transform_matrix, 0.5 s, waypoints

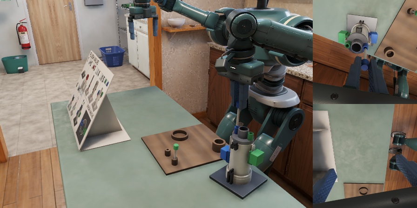R 473 -220 333, 0 1 -100, -97 -24 0, 110. L 434 410 244, -10 -1 -100, 18 -98 0, 15. Base. Camera 887 956 546, -34 -85 -40, -93 38 -3
right matrix: 0.241 -0.970 0.001 0.473 -0.970 -0.241 0.008 -0.220 -0.007 -0.003 -1.000 0.333; gripper: 0.110
left matrix: 0.979 0.179 -0.097 0.434 0.178 -0.984 -0.014 0.410 -0.098 -0.003 -0.995 0.244; gripper: 0.015
base: 0.000 0.000 0.000

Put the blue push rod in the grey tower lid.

right matrix: 0.241 -0.970 0.001 0.473 -0.970 -0.241 0.008 -0.219 -0.007 -0.003 -1.000 0.333
left matrix: 0.979 0.179 -0.096 0.434 0.179 -0.984 -0.015 0.411 -0.097 -0.003 -0.995 0.223; gripper: 0.000
